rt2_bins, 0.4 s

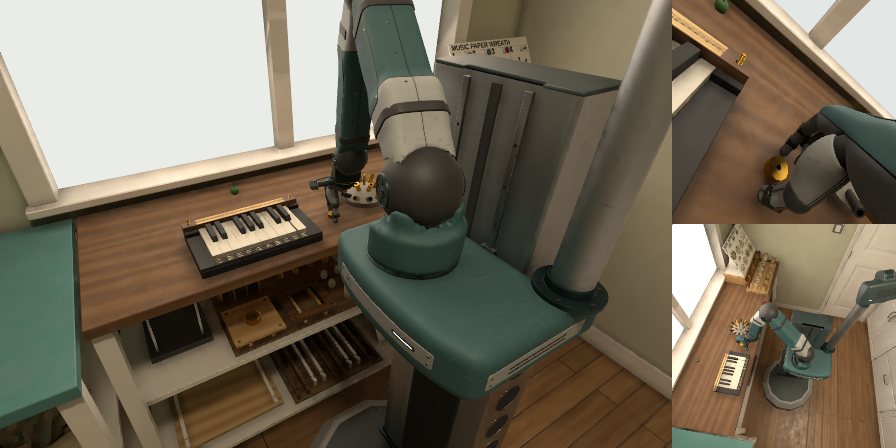R -63 -459 17, 0 0 -100, -29 -96 0, 28, tips 15 17 124, 15 76 125, 6 44 74. Base. Camera 399 358 574, -42 -73 -54, -87 50 0

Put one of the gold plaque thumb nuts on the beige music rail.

0 128 128 128 128 128 128 226 128 136 128 128 121 128 128 128 128 128 128 128
